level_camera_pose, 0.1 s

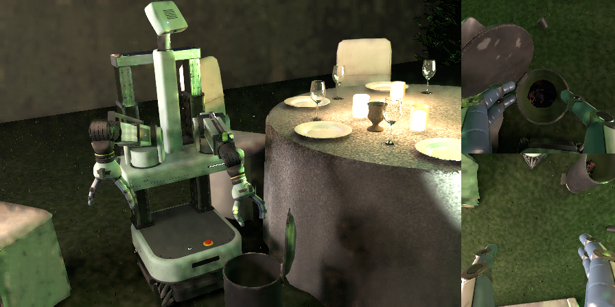R -418 640 1322, 0 100 0, 99 0 -16, 126, tips 0 -75 146, 12 74 147, -12 74 147. L 44 848 1550, 28 88 -38, -89 9 -44, 72, tips 0 45 145, 12 -44 146, -12 -44 146. Camera 1430, -2 35 94, 100 5 0
R396660580500600500599500484126t500500500i500500500m500500500 L511712638528588462411509456072t500500500i500500500m500500500

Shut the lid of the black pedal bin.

L514703637522592468406512469059t500494500i500510500m500510500
